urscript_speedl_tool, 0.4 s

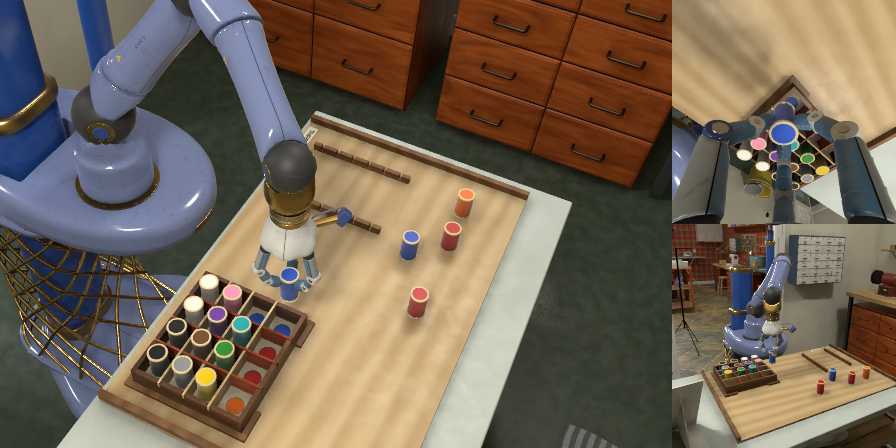R -16 1027 783, 1 100 0, -16 0 -99, 27, tips 0 -22 145, 18 11 145, -18 11 145. Base. Camera 1172, 4 75 66, 100 -6 0

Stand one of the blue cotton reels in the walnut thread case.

speedl(in_tool([-0.118, 0.021, 0.026, 0.00, 0.00, 0.00]), a=5)
rq_move(233)
set_thumb([0.000, 0.000, 0.000])
set_index([0.000, 0.000, 0.000])
set_middle([0.000, 0.000, 0.000])
set_base([0.000, 0.000, 0.000])
